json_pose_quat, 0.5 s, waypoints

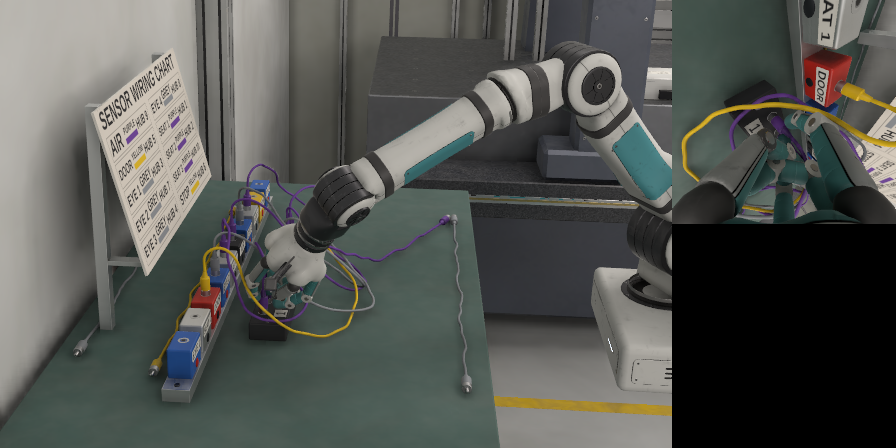R 721 188 65, 51 -34 -79, 21 -84 50, 25, tips 0 23 110, 14 -4 148, -16 -18 82, -8 12 146, -23 -8 147. Base. Camera 475 1664 738, 9 -93 -35, -100 -10 2
{"arm": {"position": [0.721, 0.188, 0.065], "rotation": [0.226, 0.931, 0.168, 0.234], "gripper": 0.025, "thumb": [0.000, 0.023, 0.110], "index": [0.014, -0.004, 0.148], "middle": [-0.016, -0.018, 0.082], "ring": [-0.008, 0.012, 0.146], "little": [-0.023, -0.008, 0.147]}, "base": [0.000, 0.000, 0.000]}

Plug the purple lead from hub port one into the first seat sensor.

{"arm": {"position": [0.647, 0.189, 0.118], "rotation": [0.255, 0.904, 0.268, 0.215], "gripper": 0.026, "thumb": [0.000, 0.028, 0.100], "index": [0.013, -0.005, 0.147], "middle": [-0.013, -0.017, 0.093], "little": [-0.023, -0.008, 0.146]}}
